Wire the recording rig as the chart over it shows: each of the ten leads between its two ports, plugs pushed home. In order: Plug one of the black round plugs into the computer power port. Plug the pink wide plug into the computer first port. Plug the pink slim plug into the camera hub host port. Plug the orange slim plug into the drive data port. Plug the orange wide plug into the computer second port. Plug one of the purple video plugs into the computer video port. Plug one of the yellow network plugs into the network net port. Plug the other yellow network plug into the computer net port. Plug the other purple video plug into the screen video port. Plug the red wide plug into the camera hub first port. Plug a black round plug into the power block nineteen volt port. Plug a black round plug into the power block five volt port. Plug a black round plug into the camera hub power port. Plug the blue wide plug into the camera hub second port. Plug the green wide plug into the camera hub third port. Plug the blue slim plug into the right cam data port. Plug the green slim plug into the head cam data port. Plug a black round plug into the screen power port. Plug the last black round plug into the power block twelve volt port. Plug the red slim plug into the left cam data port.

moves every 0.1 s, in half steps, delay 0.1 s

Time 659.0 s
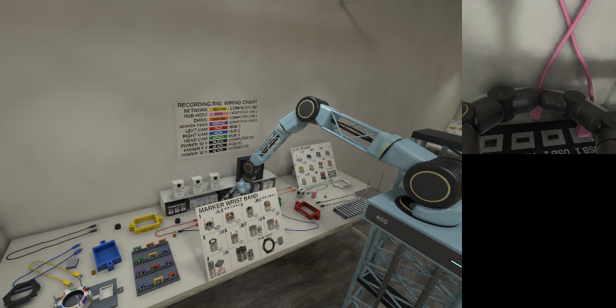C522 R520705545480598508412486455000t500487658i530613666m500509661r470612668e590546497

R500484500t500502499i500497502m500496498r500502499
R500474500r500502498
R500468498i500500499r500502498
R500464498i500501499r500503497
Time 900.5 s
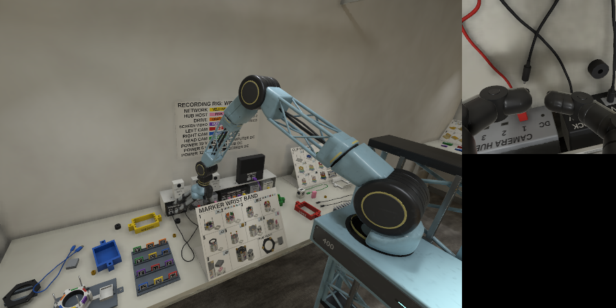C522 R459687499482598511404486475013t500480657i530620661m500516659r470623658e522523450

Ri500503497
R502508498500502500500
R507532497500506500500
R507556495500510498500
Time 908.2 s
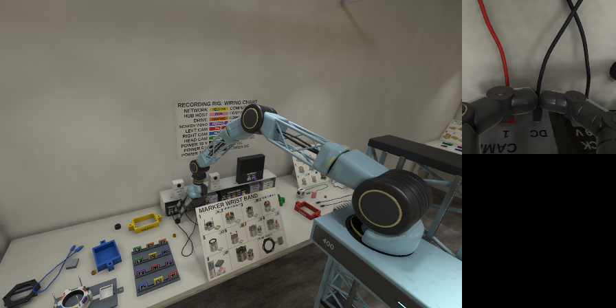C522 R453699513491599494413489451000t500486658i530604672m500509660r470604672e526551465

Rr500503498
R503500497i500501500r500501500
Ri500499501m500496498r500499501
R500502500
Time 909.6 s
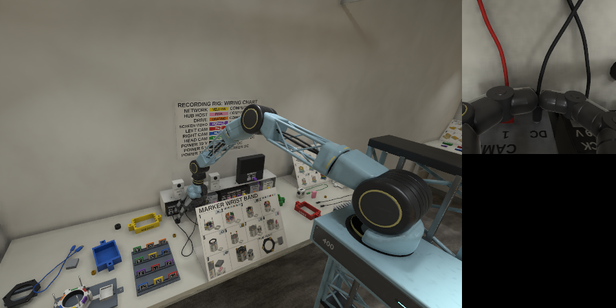C522 R453700513491599494413489451000t500486658i530604671m500509660r470604672e526551465

Ri500503498r500503498
R500500498i500504498r500504498
R501500494r500503498
Ri500502499
R500502498i500498501r500498501
Rm500496498
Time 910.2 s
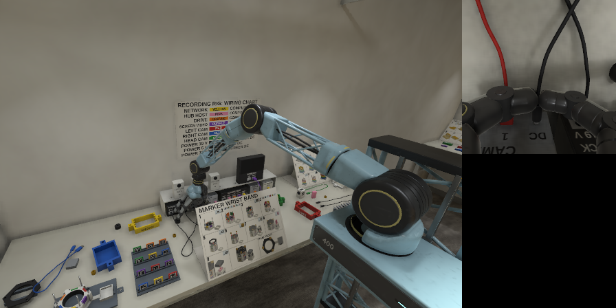C522 R453700513491599494413489451000t500486658i530608669m500509660r470608669e526551465

R500502502
Ri500499501
R499500504r500499501
hold
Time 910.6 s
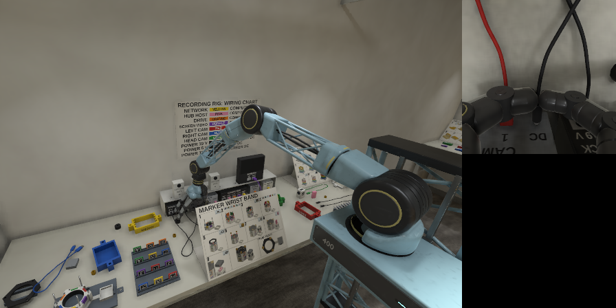C522 R453700513491599494413489451000t500486658i530606670m500509660r470606670e526552465

Ri500499501r500499501
Ri500498501m500495497r500497501
R500498502r500498501
Ri500499500
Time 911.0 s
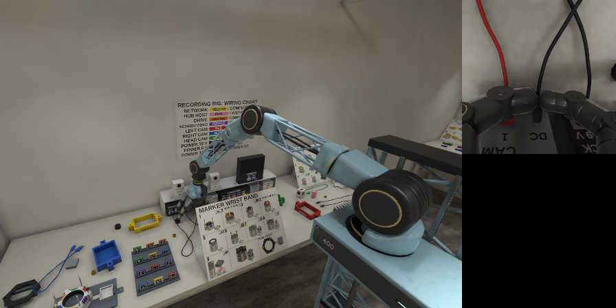C522 R453700513491599494413489451000t500486658i530604672m500509660r470603672e526552465

Ri500502499m500495498r500502499
Ri500503498r500503498
Ri500504498r500504498
Rt500503498i500503498r500504498
hold
R498498502
hold
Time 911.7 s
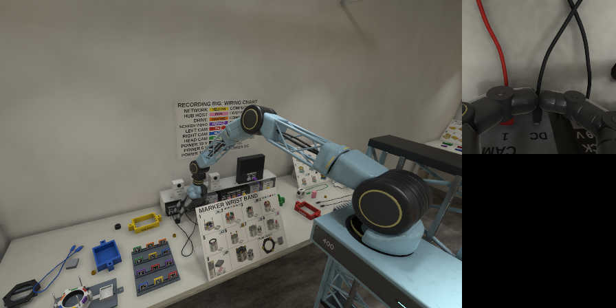C522 R453700513491599494413489451000t500486658i530608669m500509660r470609669e526552465

hold
R499500504
hold
R500498502
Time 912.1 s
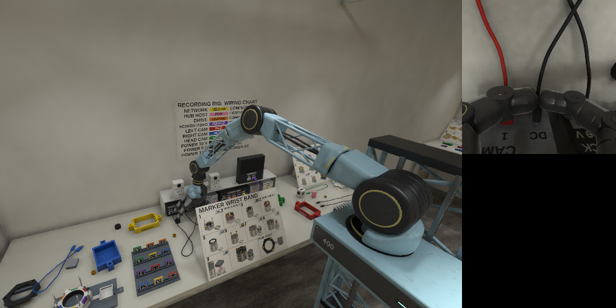C522 R453700513491599494413489451000t500486658i530608669m500509660r470609669e526552465

hold
hold
hold
R500500498
R503500495
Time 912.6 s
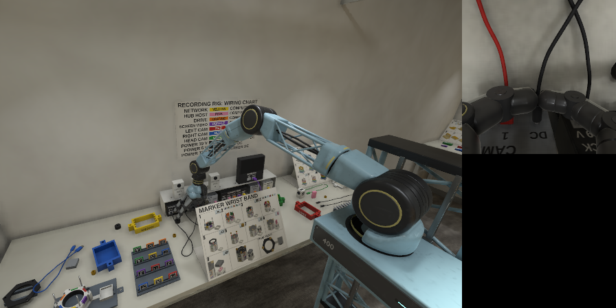C522 R453700513491599495413489451000t500486658i530608669m500509660r470609669e526552465

Ri500501500
R500504498i500498501r500499500
R498506500i500497502m500496498r500498501
R498504502r500498501
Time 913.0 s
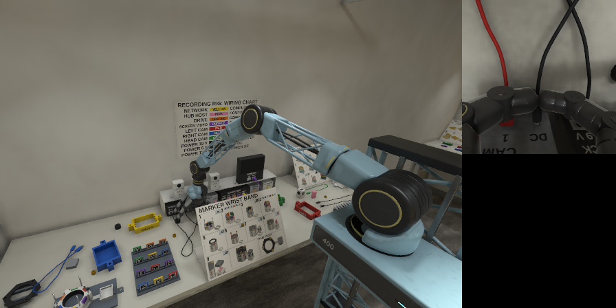C522 R453701513491599494413489451000t500487658i530609669m500509660r470608669e526552465

R497500503i500498501r500498501
Ri500498501r500497502
Rt500504498i500496502m500495497r500495503
R500500502i500494503m500494497r500493503
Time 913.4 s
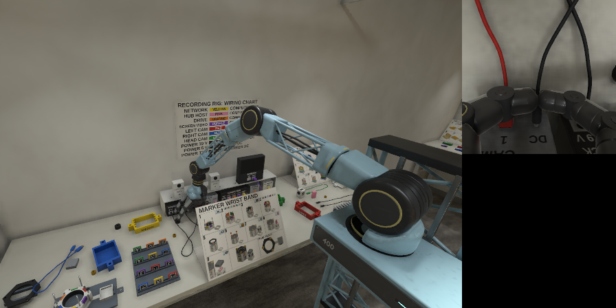C522 R453701513491599494413489452000t500487658i530605671m500508660r470606670e526553465

Rt500505498i500493503m500493496r500494503
Ri500494503m500492495r500494503
Rt500505497i500496502
Rr500497502
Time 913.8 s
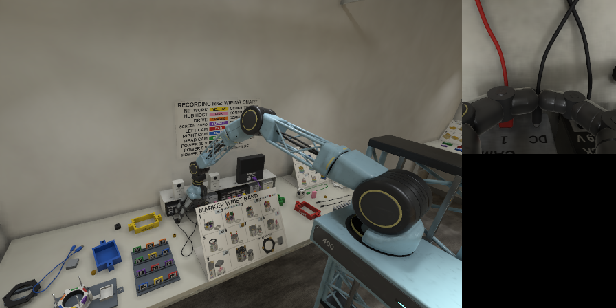C522 R453701513491599494413489452000t500487658i530599674m500509660r470599674e526553465

Ri500498501r500498501
hold
hold
R497500503504500501500t500509495i500501499m500486492r500502499
R494500507508498500500t500510494i500502499m500484490r500503498
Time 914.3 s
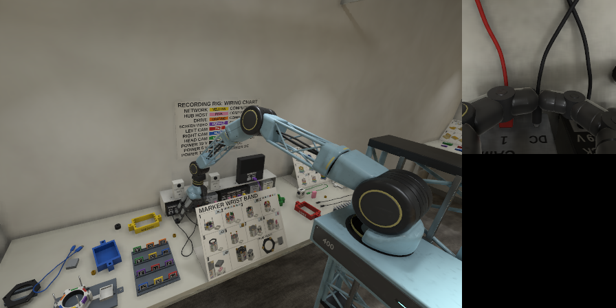C522 R453701513491599495413489452000t500487658i530596676m500509660r470595676e526553465

R492500507510498500500t500511494i500502499r500503498
R491500506510500500500t500512493m500482488
R492500507510500500500
R492500509t500513492i500498501m500481487
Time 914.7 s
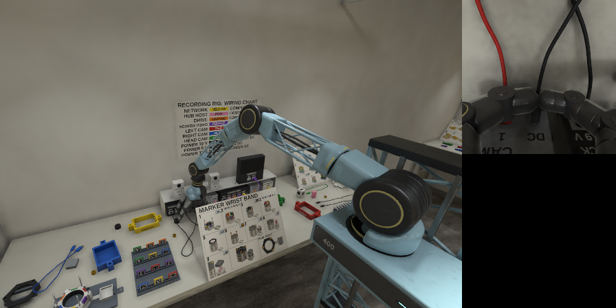C522 R452701514490600500414492450000t500487658i530600673m500508660r470598674e524551463

R494500511i500496502m500480487r500499501
hold
R494500511t500514491i500495503m500479486r500497501
R494500511
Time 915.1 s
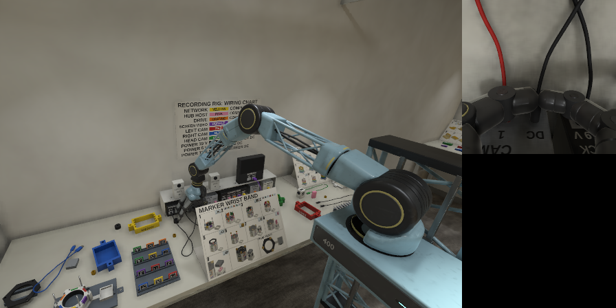C522 R452701514490600501414492450000t500488659i530601673m500508660r470597675e523551463

hold
R494500511
hold
R494500511
hold
R494500511
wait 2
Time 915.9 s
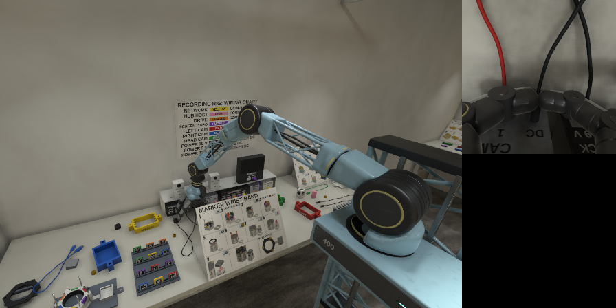C522 R452701514490600501414492450000t500488659i530601674m500508661r470595676e523551463

hold
R496500507505502497500
R497498503506500493500r500500501
R498498502t500509493i500502499m500486490r500507497
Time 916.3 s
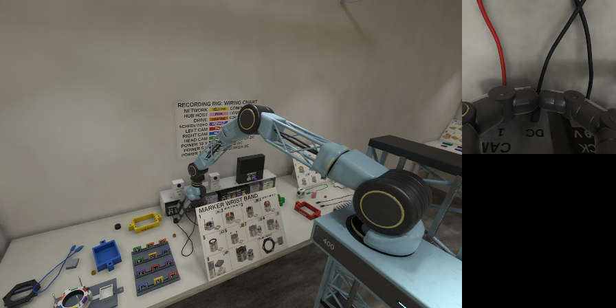C522 R452701514491600502414493449000t500488659i530601673m500508661r470595675e522551462

R500498500t500500497i500506497m500499496r500514493
R500496500505502497500t500494499i500519488m500508499r500525484
R500492498t500492500i500514491m500510500r500516490
R501482494502502500500t500492500i500514489r500511492
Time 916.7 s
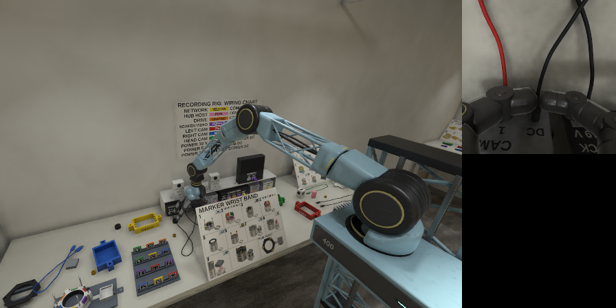C522 R452700515493600503414496449003t500485657i530614666m500512659r470611667e521550461

R502474490500500502500t500496500i500509492m500504501r500512490
R507460487497500503500t500499500r500508493
R508454483497500503500i500503497r500504496
R506466489
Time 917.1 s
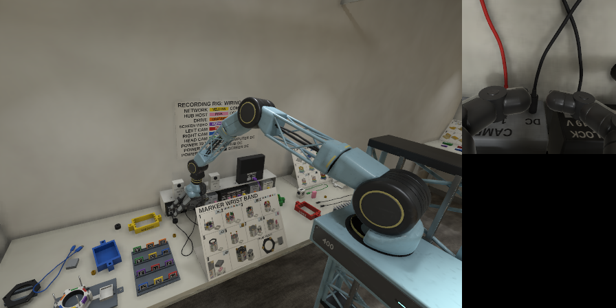C522 R452695512491600503414494450015t500480658i530624658m500518660r470624657e522544460

R503488495
hold
hold
R482458488500512502500
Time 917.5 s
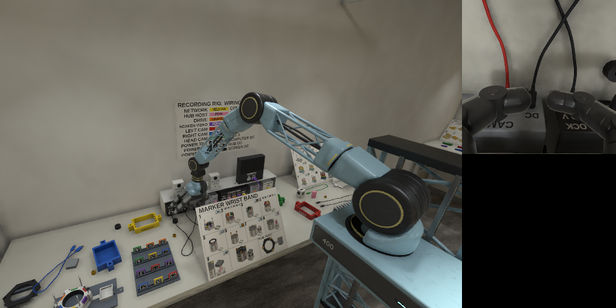C522 R453691511491600502414493450015t500480658i530624657m500518660r470624657e524539460

R461420473501524504500
R440416456503536507500
R428444444502544509500
R419472440504550509500
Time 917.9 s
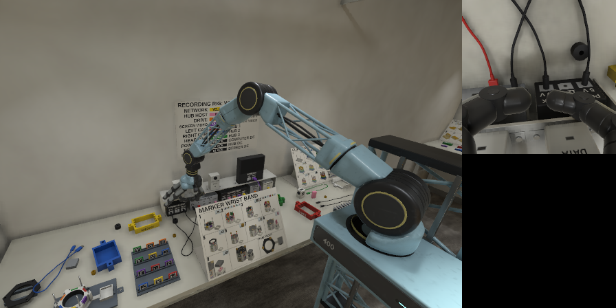C522 R446679506488599505407490464015t500480658i530624657m500518660r470625656e520529453

R417490437505552507500
R418500433507550508500
R422508436509548508500
R430512444509542506500
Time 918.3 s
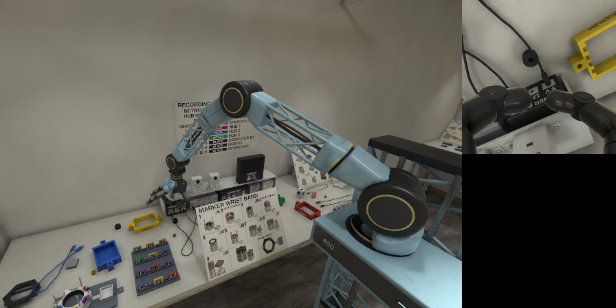C522 R426676491485598514401484505015t500480658i530624657m500518660r470625656e506527435

R458506467505526503500
R486502489
hold
hold
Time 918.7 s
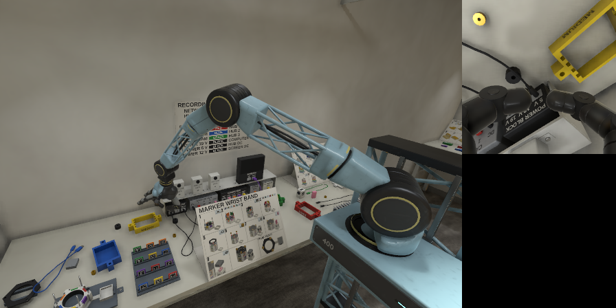C522 R419677486486597520404482521015t500480658i530624657m500518660r470625656e496530422

hold
hold
B503500500
B509500500
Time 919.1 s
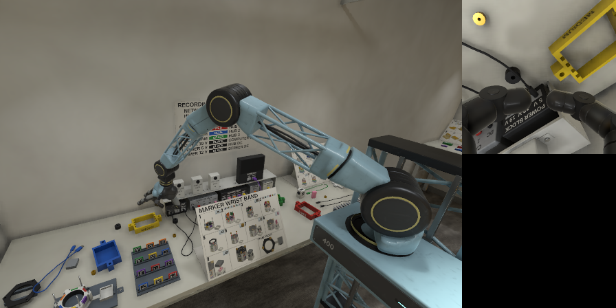C522 R419677485486597520404482520015t500480658i530624657m500518660r470625656e496530422

B519500499
B529500499
B538500499
B546500499
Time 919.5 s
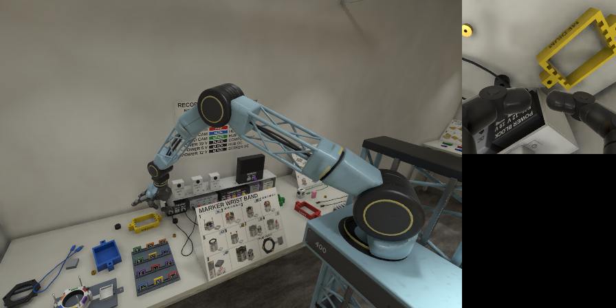C522 R413677482485597520404481521015t500480658i530624657m500518660r470625656e489530418

B553500499
B559500499
B564500499
B567500499
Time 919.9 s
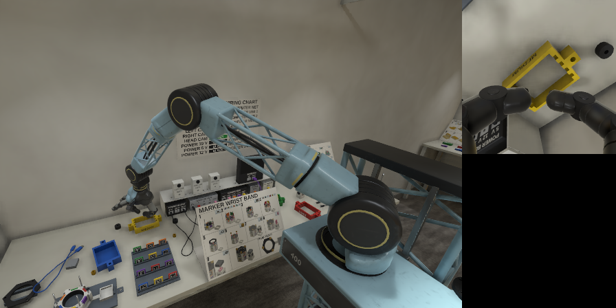C522 R393677472485597520404481521015t500480658i530624657m500518660r470625656e470530408

B569500498
B570500498
B569500498
B567500498
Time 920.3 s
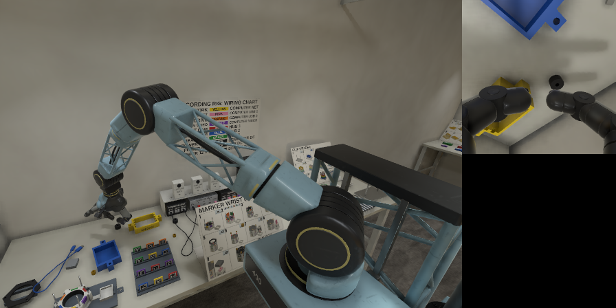C522 R365677458486597520404481521015t500480658i530624657m500518660r470625656e444530395

B563500499
B558500499
B552500499
B545500499
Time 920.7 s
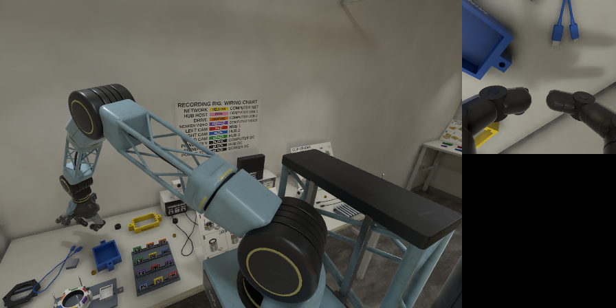C522 R342677447486597520404482522015t500480658i530624657m500518660r470625656e420530383

B536500499
B527500499
B517500500
B508500500
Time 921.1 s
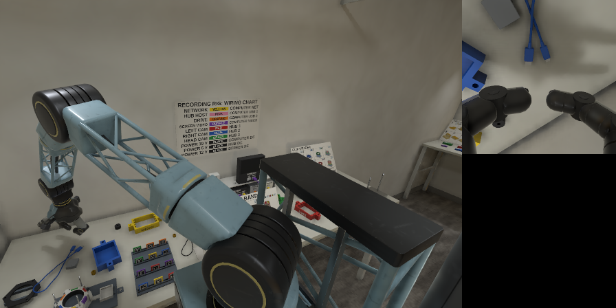C522 R330677441486597520404482522015t500480658i530624657m500518660r470625656e406530376

hold
hold
hold
hold
